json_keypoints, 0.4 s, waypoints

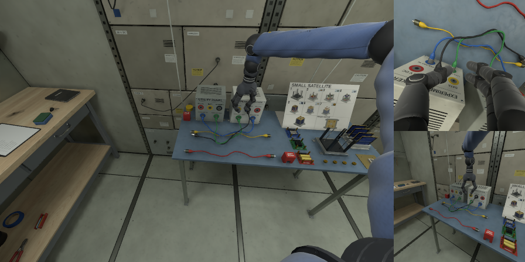R 875 -417 184, 3 -1 -100, -6 100 -1, 28, tips 0 -26 177, 15 25 178, -15 25 178. Base. Camera 136 -24 756, 71 -11 -70, -16 -99 -1
{"arm": {"points": [871.5, -416.7, 303.6, 876.7, -441.6, 183.8, 873.5, -393.2, 183.4], "thumb": [0.0, -26.0, 177.0], "index": [15.2, 24.8, 178.3], "middle": [-15.2, 25.1, 178.1]}, "base": [0.0, 0.0, 0.000]}

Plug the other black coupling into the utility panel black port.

{"arm": {"points": [861.8, -356.7, 315.0, 871.6, -380.5, 195.3, 859.8, -333.6, 194.8], "thumb": [0.0, -25.9, 177.0], "index": [15.2, 25.3, 178.5], "middle": [-15.2, 25.4, 178.6]}}
